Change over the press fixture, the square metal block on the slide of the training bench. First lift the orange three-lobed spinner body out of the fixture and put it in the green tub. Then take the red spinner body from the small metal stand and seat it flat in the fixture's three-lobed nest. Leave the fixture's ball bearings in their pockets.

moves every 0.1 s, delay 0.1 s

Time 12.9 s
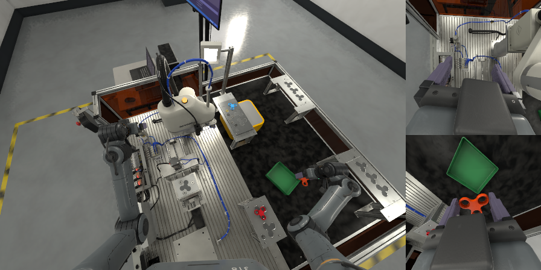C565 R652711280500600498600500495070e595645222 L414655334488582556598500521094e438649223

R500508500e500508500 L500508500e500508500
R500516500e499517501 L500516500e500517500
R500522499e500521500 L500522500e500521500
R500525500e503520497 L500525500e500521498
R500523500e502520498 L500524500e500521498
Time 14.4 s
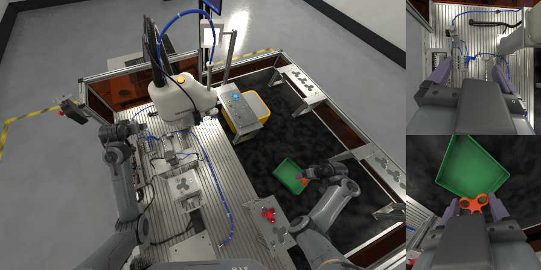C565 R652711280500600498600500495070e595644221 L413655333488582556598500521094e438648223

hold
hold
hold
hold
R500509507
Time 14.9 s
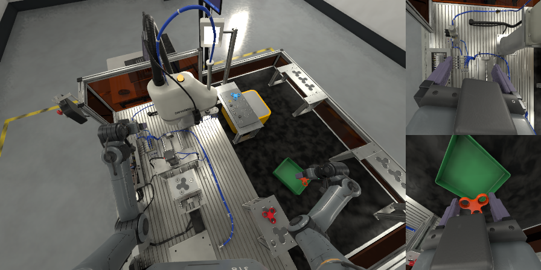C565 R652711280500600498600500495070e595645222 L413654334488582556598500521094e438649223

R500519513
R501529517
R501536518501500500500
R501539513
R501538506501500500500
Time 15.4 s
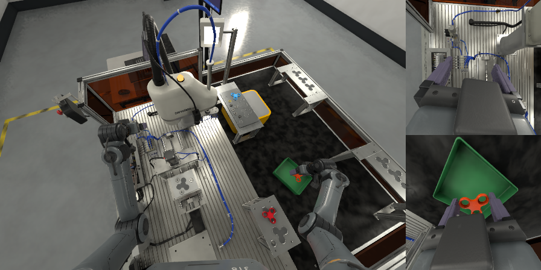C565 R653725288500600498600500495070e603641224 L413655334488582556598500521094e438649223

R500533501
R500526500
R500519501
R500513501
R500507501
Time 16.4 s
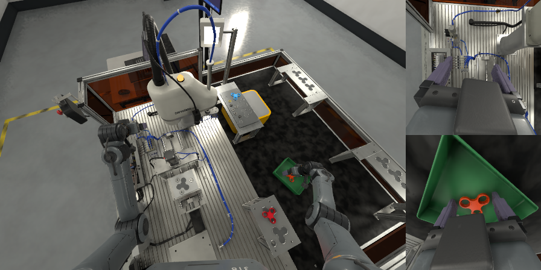C565 R653741289500600499600500495084e608635233 L413655333488582556598500521094e438649223

hold
hold
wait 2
R500489500
R499476500500500500503
R497465495
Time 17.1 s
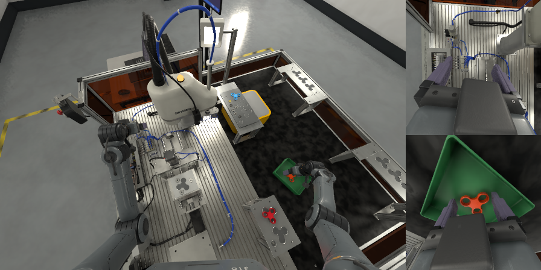C565 R653737289500600499600500495082e607636231 L413654334488582556598500521094e438649223

R494458492500500501506
R493453488
R493451485500498500506
R490452480499495500500
R488457478499494501500e455511520
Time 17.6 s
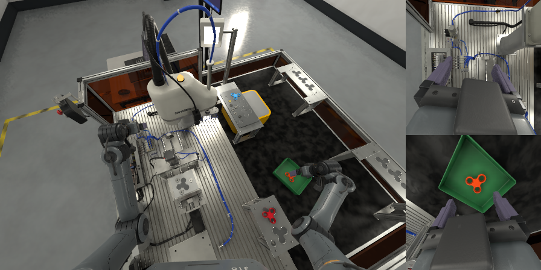C565 R649712283500600500600500498090e597644221 L413655334488582556598500521094e438649223

R491475484499496501500e464507516
R495493493e482504502
Re492503495
Re493503494
hold
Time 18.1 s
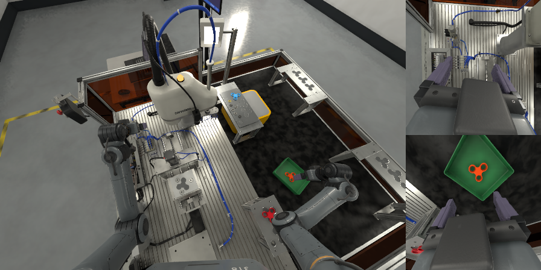C565 R647703278500600499600500502090e582648225 L414655334488582556598500521094e438649223

Re494503493
hold
Re495502492
hold
R495493493500497499500
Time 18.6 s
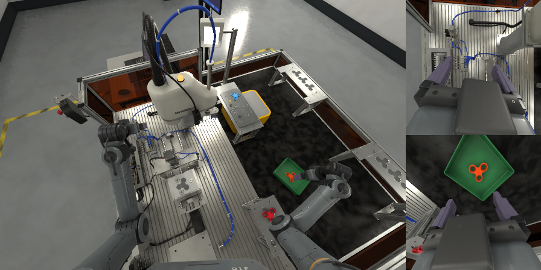C565 R646703278499600499600501502090e579649222 L413655334488582556598500521094e438649223

R487479480500491499500e476505491
R479470468500486500503e465505491
R476470464500484501500
R479474468500485500504
R484480476499488500500
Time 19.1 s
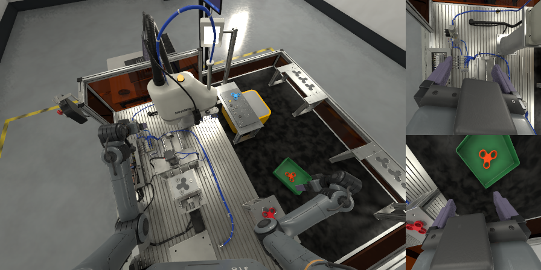C565 R638690264500600500597500524094e565651219 L413655334488582556598500521094e438649223

R489487483499492500500
hold
hold
hold
hold
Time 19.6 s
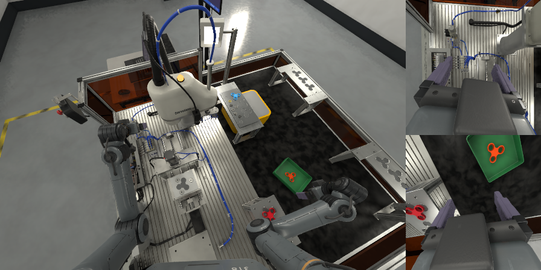C565 R634686258501600499594500533094e557650219 L413655334488582556598500521094e438649223

B498503500
B493510502
B486521505
R497501498 B479532507
R497501498 B473540509
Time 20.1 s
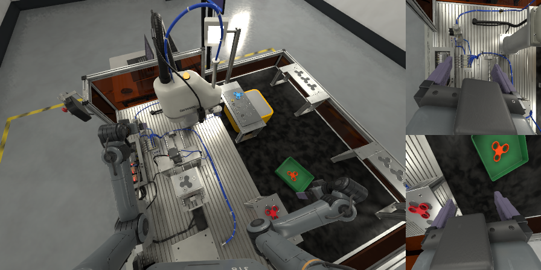C565 R634686258501600499594500533094e559650220 L414655334488582556598500521094e440649224

B469546511
B466549511
B466549511
B468546511
R501500501500500500500 B472541510
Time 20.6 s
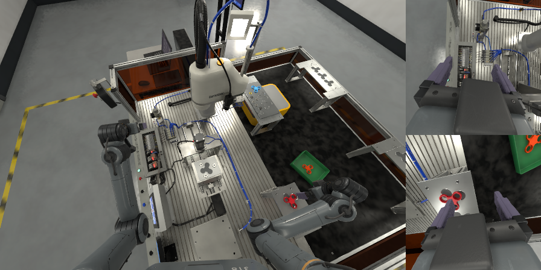C565 R634686258500600499594500533094e560650221 L413655333488582556598500521094e441649225

L501500501 B478533507
B484524505
B491512503
hold
R503498501
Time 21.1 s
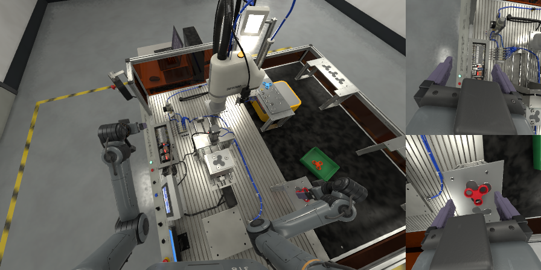C565 R633686258500600499594500533094e558650219 L413655333488582556598500520094e438649223

hold
hold
hold
hold
hold
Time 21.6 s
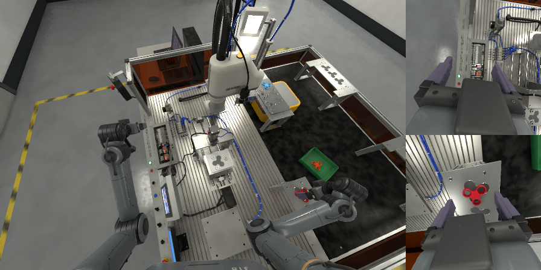C565 R634686258500600499594500533094e558650219 L413655334488582556598500521094e438649223

hold
hold
hold
R501511501500498500493
R502521502500496500492
R502523500500497500500
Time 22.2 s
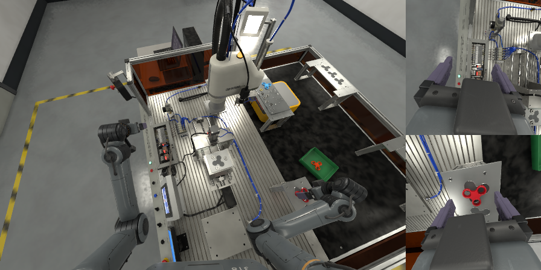C565 R634688258500600499594500534094e558650218 L413655334488582556598500521094e438649223

R501520499
R500516500
R500512500
R500507500
hold
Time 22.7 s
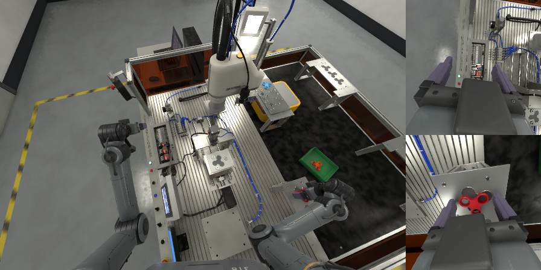C565 R634698258500600499593500536086e560651214 L413655334488582556598500521094e438649223

hold
hold
R500500500500499500500
hold
hold
hold
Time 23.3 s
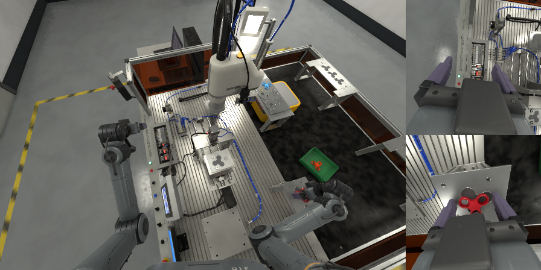C565 R635698258500600499593500537086e560651214 L413655334488582556598500521094e438649223

hold
hold
R501500501
hold
hold
hold
R500500500500500500478
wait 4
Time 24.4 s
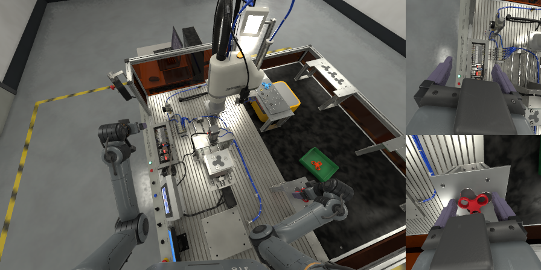C565 R635698258500600499593500537076e560651214 L413655334488582556598500521094e438649223

hold
hold
Re500500494
R500500500500500500490e501501489
R500500499e502501488
Re503501488
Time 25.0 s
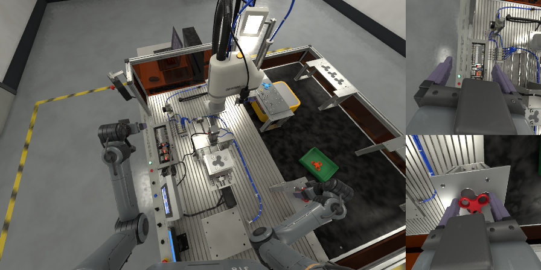C565 R635698258500600499593500537070e560651211 L413655334488582556598500521094e438649223

Re504500488
Re505500489
Re506500490
Re507500490
R499494500
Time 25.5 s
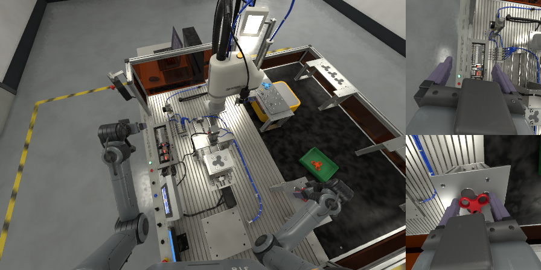C565 R635698258500600499593500537070e563651205 L413655334488582556598500521094e438649223

R498483500e505500494
R489478503500499500500
R475480509500496500500
R461487513500493500500
R454494514500492501500
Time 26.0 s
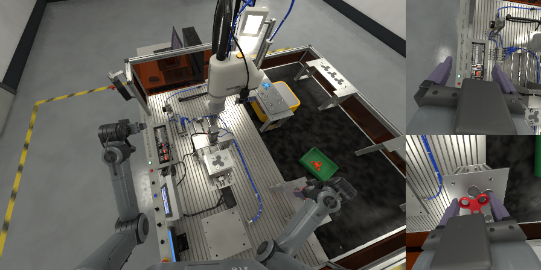C565 R629690260501600499592499540070e563651201 L414655334488582556598500521094e438649223

R451498515500492501500
R449499517500492500500
R448499517500491500500
R448500517500491501500
R449500517501491501500
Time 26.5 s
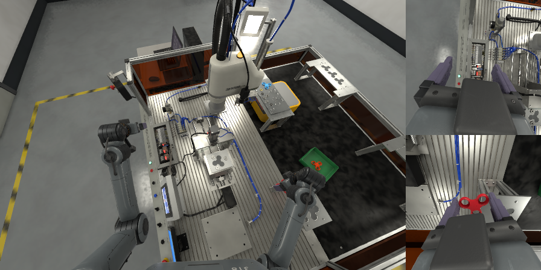C565 R602688268502600499584499554070e559650190 L413655334488582556598500521094e438649223

R449498517501491501500
R448498518500492501500
R449498519500492500500
R449498519500491500500
R448498518500491501500
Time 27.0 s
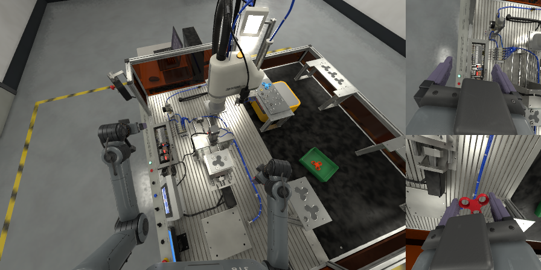C565 R573687277502600499574499567070e564649189 L413655334488582556598500521094e438649223

R448498518500492501500
R450498516500492501500
R459498513500493501500
R471499510500495500500
R484500506500497500500
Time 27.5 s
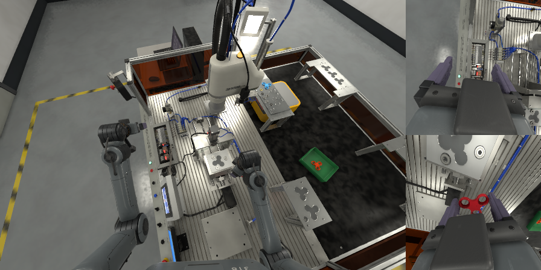C565 R546686285501600499563500578070e566651200 L413655334488582556598500521094e438649223

R494499503
hold
hold
hold
hold
R493503505
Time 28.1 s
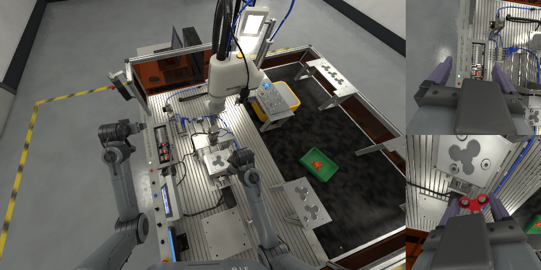C565 R542686287501600499561500579070e565651202 L413655334488582556598500521094e438649223

R485506511
R477507518
R471509523
R468510524
R470511523501499501500
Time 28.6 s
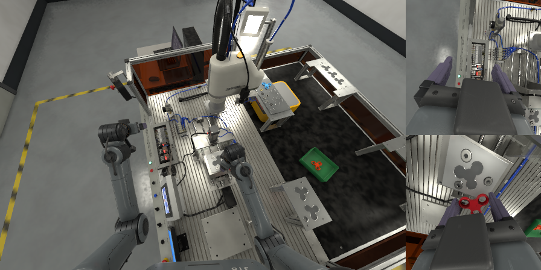C565 R532690294501600499561500579070e563651211 L414655334488582556598500521094e438649223

R479514516
R489517507
R496516502500500500500
R499512500
R500506500
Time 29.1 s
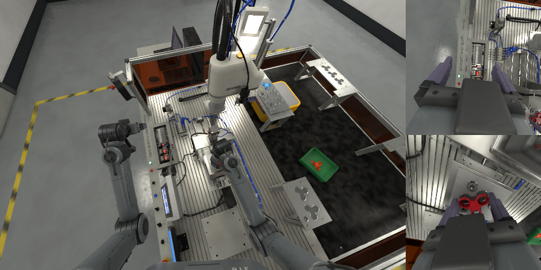C565 R522698301501600499560500580070e559650219 L413655334488582556598500521094e438649223

hold
hold
hold
R500500500
hold
hold
hold
R499501500
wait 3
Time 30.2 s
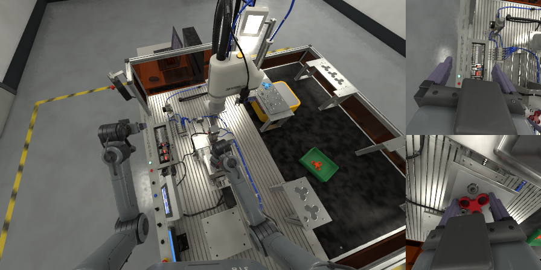C565 R522699301501600500560500580070e559650219 L413655334488582556598500521094e438649223

hold
hold
R499500501
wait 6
R500500500500500500514
R500500500500500500508
hold
hold
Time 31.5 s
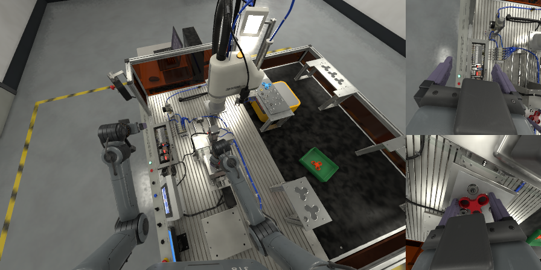C565 R522699301501600500560500580070e559650219 L413655334488582556598500521094e438649223

hold
hold
hold
R501501501
R502501502
R502500503
